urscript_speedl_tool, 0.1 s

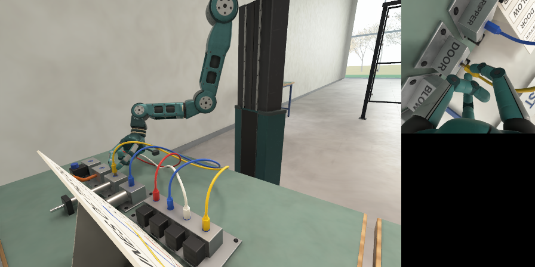R -300 311 636, -27 37 -89, -16 -93 -34, 20, tips 0 29 104, 11 6 152, -11 7 152. Base. Camera 387, -1 30 95, 100 4 0

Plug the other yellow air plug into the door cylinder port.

speedl(in_tool([0.000, -0.018, 0.010, 0.00, 0.00, 0.00]), a=5)
rq_move(245)
set_thumb([0.000, 0.000, 0.000])
set_index([0.000, 0.000, 0.000])
set_middle([0.000, 0.000, 0.000])
set_base([0.000, 0.000, 0.00])
